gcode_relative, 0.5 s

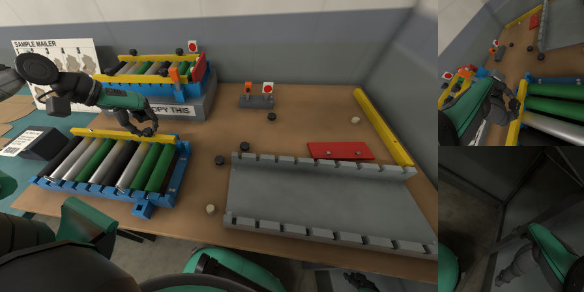R 224 -289 603, 0 0 -100, 100 0 0, 96, tips 15 -12 123, 21 106 124, 4 106 125, -13 107 122, -28 104 102. L 347 372 945, 0 0 -100, -81 59 0, 12, tips 14 -29 125, 19 -68 125, 7 -44 70, -10 -41 63, -21 -40 57. Base. Head 24 42. Camera 148 34 1248, 56 30 -77, 40 -91 -7

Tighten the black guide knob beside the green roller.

T2 G91 G1 X0.0 Y0.0 Z0.0 A0.0 B0.0 C0.0 S0.0
T2 M100 (thumb) -3.4 -2.1 1.9
T2 M100 (index) 4.7 2.5 0.3
